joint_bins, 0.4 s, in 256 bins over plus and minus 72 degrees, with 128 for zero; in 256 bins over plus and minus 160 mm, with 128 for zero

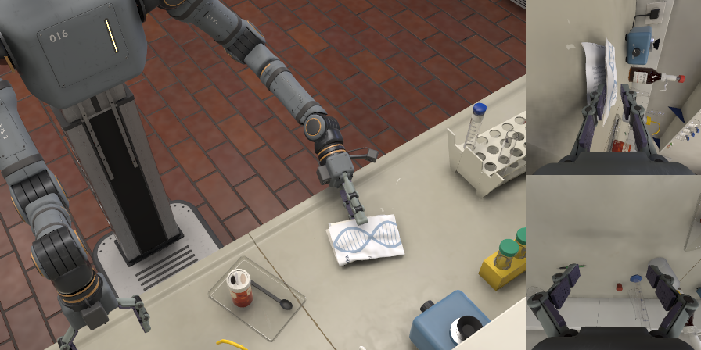R joints 44 0 82 0 -111 0, 642 -217 1066, 27 0 -96, 0 100 0, 106. L joints -7 34 91 78 -18 -137, 602 344 932, 92 -23 -32, 31 -8 95, 26. Torso joints 789. Camera 1173 -160 2029, -56 28 -78, 53 84 -8

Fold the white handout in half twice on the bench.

128 128 128 128 128 128 255 135 123 122 124 124 126 62 128
